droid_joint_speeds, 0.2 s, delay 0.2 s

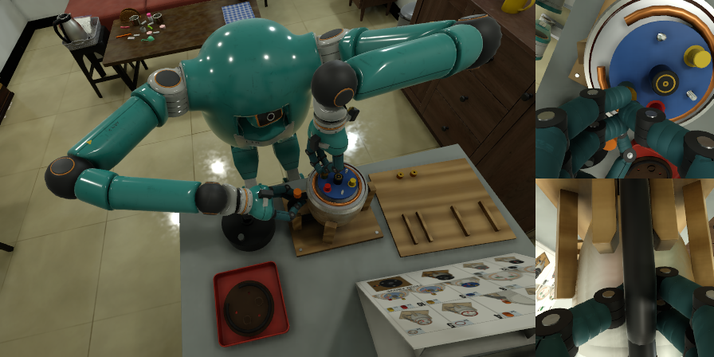R joints 111 69 -86 123 115 -22 -119, 431 40 135, 1 84 -54, -100 2 0, 0, tips 0 4 140, 12 8 144, -12 5 143. L joints 137 66 -76 115 -61 95 108, 403 108 246, -1 0 -100, 89 45 -1, 0, tips 0 4 145, 12 -4 146, -12 -3 146. Torso joints 376. Base. Camera 745 -34 784, -54 1 -84, 19 97 -11

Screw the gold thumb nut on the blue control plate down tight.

[0.00, 0.00, 0.00, 0.00, 0.00, 0.00, 0.00, 1.00, 0.000, 0.000, 0.000, 0.000, 0.000, 0.000, 0.000, 0.000, 0.000, 0.24, 0.04, -0.33, 0.04, 0.06, -0.18, 1.79, 1.00, 0.000, 0.013, 0.005, 0.000, -0.010, 0.005, 0.000, -0.009, 0.006, 0.000, 0.000, 0.000, 0.00]
